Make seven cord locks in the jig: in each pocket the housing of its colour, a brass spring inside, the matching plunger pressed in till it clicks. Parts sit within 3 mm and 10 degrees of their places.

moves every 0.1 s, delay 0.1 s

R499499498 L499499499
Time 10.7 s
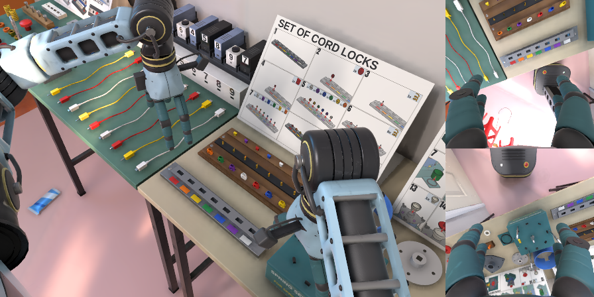C546 R529634321500600500461500592112t519434631i519566631m481566631r481434631e526598246 L471635399500600500539500408112t519566631i519434631m481434631r481566631e398602388

B504502500
B515506500
R501500500 B528511500
L503502502 B538515500
B541517500
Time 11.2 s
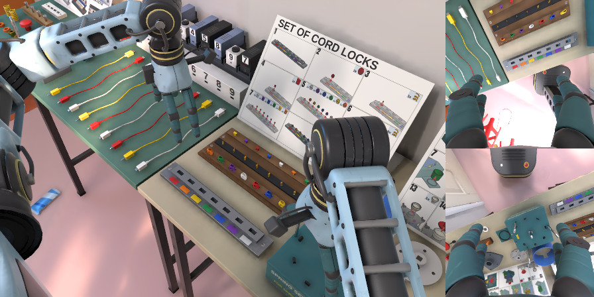C546 R535633326500600500461500592112t519434631i519566631m481566631r481434631e531598251 L476635404500600500539500408112t519566631i519434631m481434631r481566631e403602393

B539516501
B530512501
B517507500
hold
R496498495
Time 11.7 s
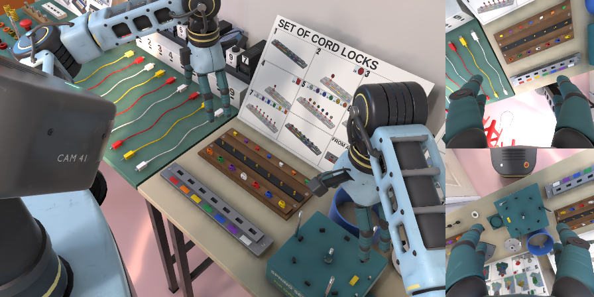C546 R548634339500600500461500592112t519434631i519566631m481566631r481434631e545598264 L489635417500600500539500408112t519566631i519434631m481434631r481566631e416603406

hold
hold
hold
hold
hold
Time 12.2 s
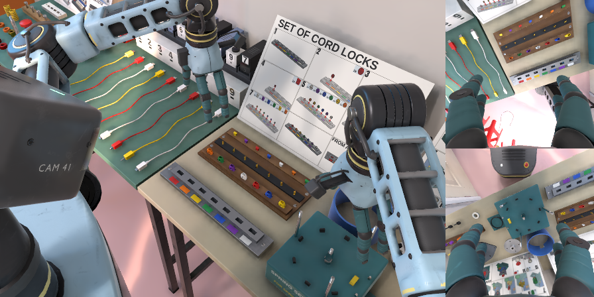C546 R547634339500600499461500592112t519434631i519566631m481566631r481434631e544598265 L489635417500600500539500408112t519566631i519434631m481434631r481566631e416602406

hold
hold
hold
hold
L500500499500499500500
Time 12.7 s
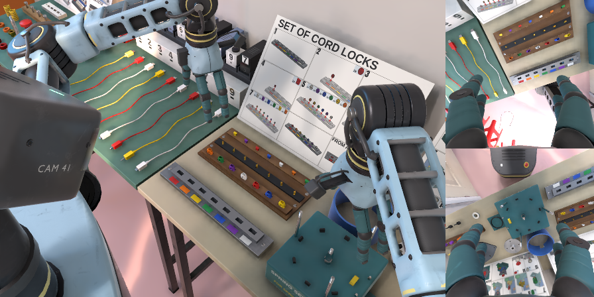C546 R547634339500600500461500592112t519434631i519566631m481566631r481434631e544598265 L489635417500600500539500408112t519566631i519434631m481434631r481566631e416602406

L501501497500496499500
L504505496498490498500
L508510494497483497500e501503500
L513515492495474497500e504505501
L518519489493466496500e505506501
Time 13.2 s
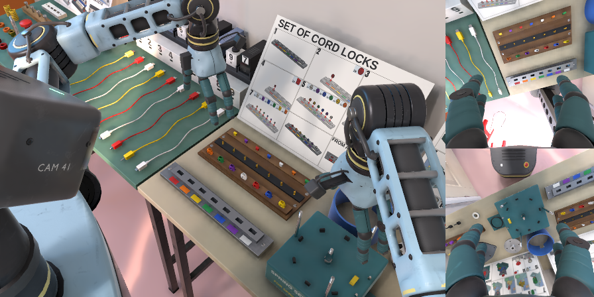C546 R547634339500600500461500592112t519434631i519566631m481566631r481434631e544598265 L491637416502600498551497414112t519566631i519434631m481434631r481566631e416602406

L522523486491459496500
L525525483489453497500e507506502
L527526481488449498500e509508502
L529527480486446499500e511505503
L530527479485444500500e512503503
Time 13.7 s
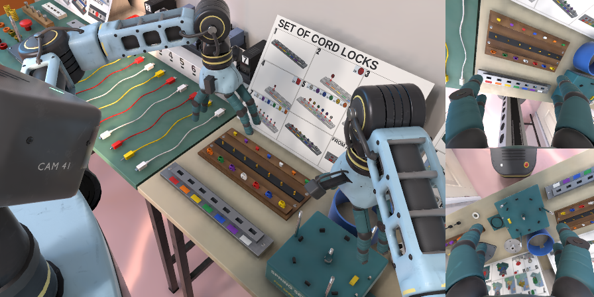C546 R547634339500600500461500592112t519434631i519566631m481566631r481434631e544598264 L500647410510599488591486460112t519566631i519434631m481434631r481566631e419605407

L529526479485444501500e513501503
L526523479485446503500e512500503
L523521481485450504500e510501502
L520518484486454504500e510500502
L516515487488460504500e510498502
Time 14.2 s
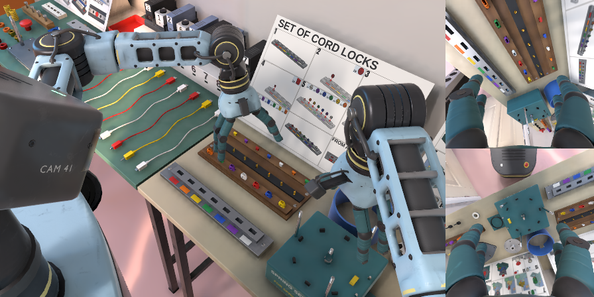C546 R547634339500600500461500592112t519434631i519566631m481566631r481434631e544598265 L512658402520596478593489536112t519566631i519434631m481434631r481566631e424606408

L513512490491467504500e508496502
L509509492493475503500
L505505495496484502500
L502502497
L500500498499497500500
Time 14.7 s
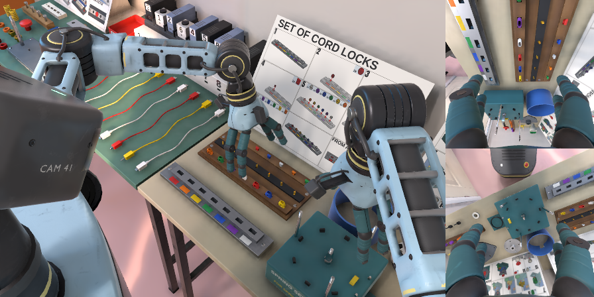C546 R547634339500600500461500592112t519434631i519566631m481566631r481434631e544598265 L517662399524594476571500571112t519566631i519434631m481434631r481566631e427605408

hold
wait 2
L500499499
L500501499
L502512497
L504524495
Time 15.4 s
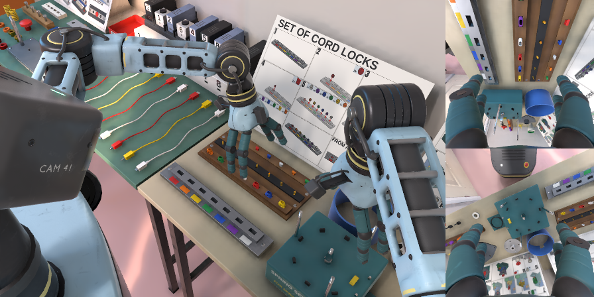C546 R547634339500600500461500592112t519434631i519566631m481566631r481434631e544598265 L517663399525594476570500571112t519566631i519434631m481434631r481566631e427605408

L506538493
L507546492
L506544492501500500500
L505537493
L503523495
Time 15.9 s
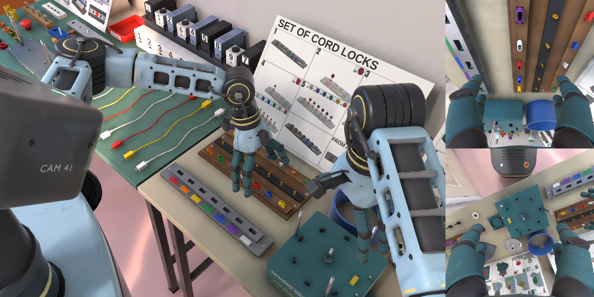C546 R547634339500600500461500592112t519434631i519566631m481566631r481434631e544598265 L520678397524594476571500571112t519566631i519434631m481434631r481566631e431610408

L501511497
hold
hold
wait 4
L499498498
hold
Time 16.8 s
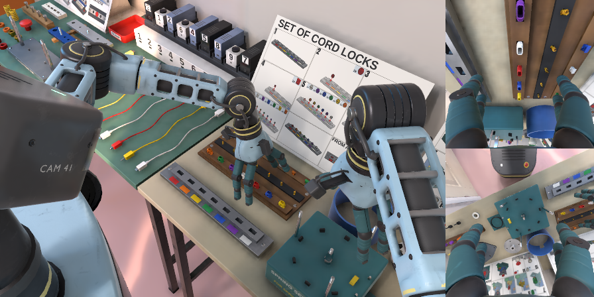C546 R547634339500600500461500592112t519434631i519566631m481566631r481434631e544598265 L520683396524594476570500571112t519566631i519434631m481434631r481566631e432612408

hold
hold
L500505499t500499500i500501500m500501500r500499500
L499510499t500495501i500507502m500507502r500493502
L499512499t500496500i500504500m500504500r500496500
L499510499t500497501i500505502m500505502r500495502
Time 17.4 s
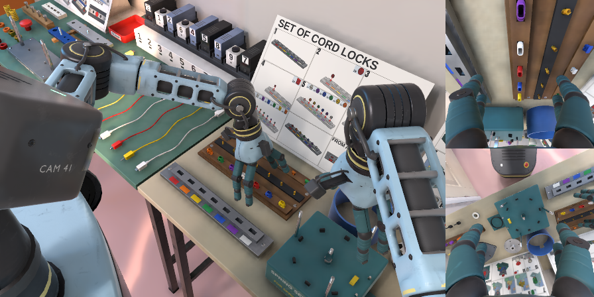C546 R547634339500600500461500592112t519434631i519566631m481566631r481434631e544598265 L520684396524594476570500571112t519565631i519435631m481435631r481565631e433612408

L499506499t500500499i500500499m500500499r500500499
L499502499500500500500t500497501i500504501m500504501r500496501
Lt500501500i500498499m500498499r500502499
L500499499t500497501i500504501m500504501r500496501
Lt500497499i500502499m500502499r500498499
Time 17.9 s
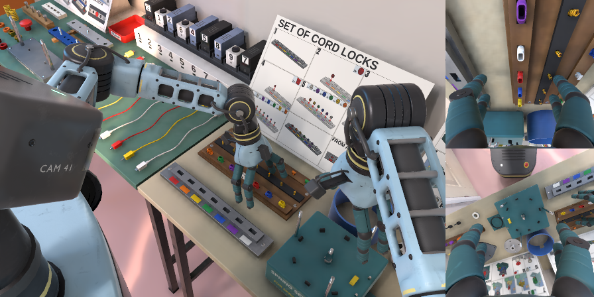C546 R547634339500600500461500592112t519434631i519566631m481566631r481434631e544598265 L520687396524594476571500571105t519561632i519440632m481440632r481560632e433613408

Lt500497499
Lt500498499i500502499m500501499r500499499
Lt500496499i500503499m500503499r500497499
Lt500495500i500504500m500504500r500496500
Lt500495500i500504500m500504500r500496500
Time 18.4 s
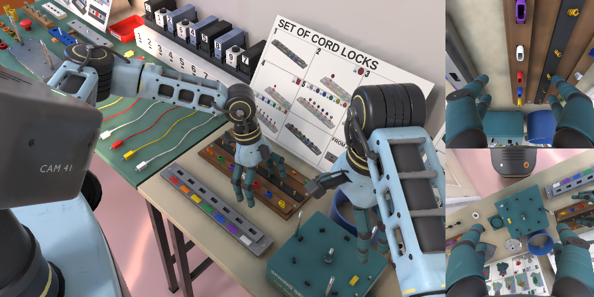C546 R547634339500600500461500592112t519434631i519566631m481566631r481434631e544598265 L520687396524594476571500571095t519556631i519444631m481444631r481556631e433613408

Lt500494500i500504500m500504500r500496500
Lt500495500i500504500m500504500r500496500
Lt500495500i500504500m500504500r500496500
Lt500495500i500504500m500504500r500496500
Lt500495500i500504500m500504500r500496500
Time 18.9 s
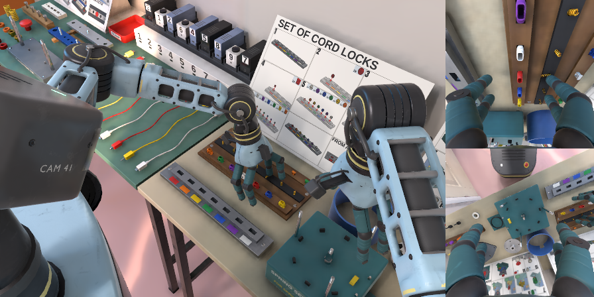C546 R547634339500600500461500592112t519434631i519566631m481566631r481434631e544598265 L520687396524594476571500571083t519548631i519449631m481449631r481551631e433613408

Lt500495500i500504500m500504500r500496500
Lt500495500i500504500m500504500r500496500
Lt500495500i500504500m500504500r500496500
Lt500495500i500505500m500504500r500496500
Lt500495500m500504500r500496500
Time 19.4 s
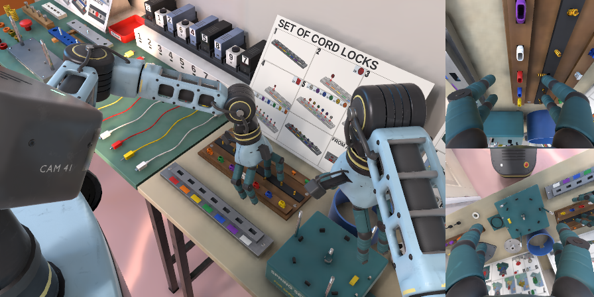C546 R547634339500600500461500592112t519434631i519566631m481566631r481434631e544598265 L520687396524594476571500571070t519541631i519455631m481454631r481546631e433613408

Lt500495500i500505500m500505500r500495500
Lt500495500i500505500m500505500r500495500
Lt500495500i500505500m500505500r500495500
Lt500495500i500505500m500505500r500495500
Lt500495500i500505500m500505500r500495500
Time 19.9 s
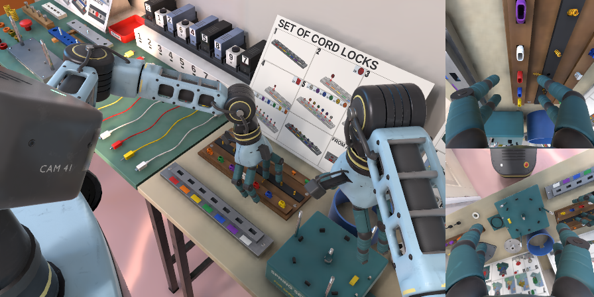C546 R547634339500600500461500592112t519434631i519566631m481566631r481434631e544598265 L520687396524594476571500571055t519533631i519462631m481461631r481539631e433613408

Lt500495500i500505500m500505500r500495500
Lt500495500i500505500m500505500r500495500
Lt500495500i500505500m500505500r500495500
Lt500495500i500505500m500505500r500495500
Lt500495500i500505500m500505500r500495500
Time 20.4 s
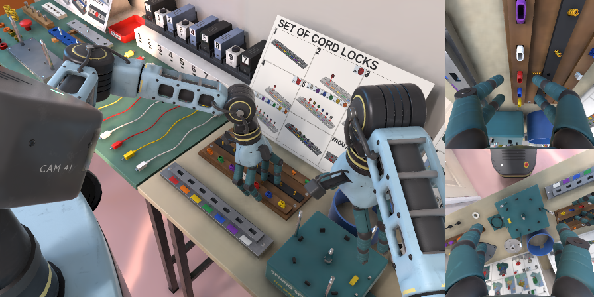C546 R547634339500600500461500592112t519434631i519566631m481566631r481434631e544598265 L520687396524594476571500571043t519527631i519468631m481467631r481533631e433613408

Lt500495500i500505500m500505500r500495500
Lt500495500i500505500m500505500r500495500
Lt500495500i500505500m500505500r500495500
Lt500495500i500506500m500506500r500494500
Lt500495500i500506500m500506500r500494500
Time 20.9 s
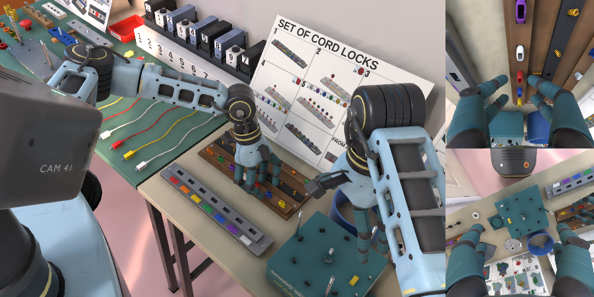C546 R547634339500600500461500592112t519434631i519566631m481566631r481434631e544598265 L520687396524594476571500571028t519519631i519474631m481474631r481526631e433613408

Lt500495500i500506500m500506500r500494500
Lt500495500i500506500m500506500r500494500
Lt500495500i500506500m500506500r500494500
Lt500495500i500506500m500506500r500494500
Lt500495500i500506500m500506500r500494500
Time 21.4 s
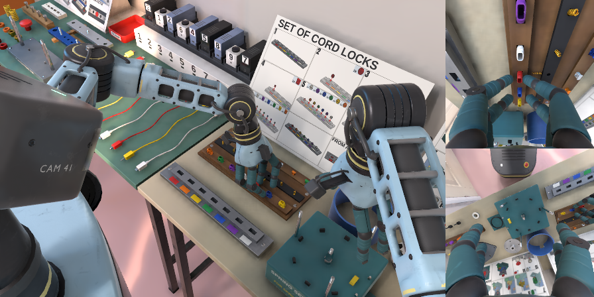C546 R547634339500600500461500592112t519434631i519566631m481566631r481434631e544598265 L520687396524594476571500571012t519512631i519483631m481482631r481518631e433613408

Lt500501500i500506500m500506500r500494500
Lt500501500i500506500m500506500r500494500
Li500506500m500506500r500494500
L499498499i500501500m500506500r500494500
L499493499m500506500r500494500
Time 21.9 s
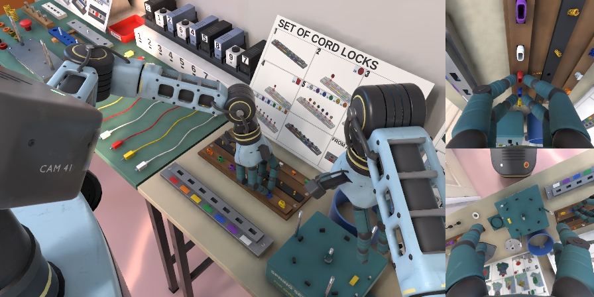C546 R547634339500600500461500592112t519434631i519566631m481566631r481434631e544598265 L520687396524594476571500571007t519512632i519489632m481491631r481509631e433613408

L499486499t500496498i500506497m500504498r500496498
L496480500t500493497i500511495m500507496r500493496
L491478501t500492497i500512495m500508495r500492495
L480481503
L468485506
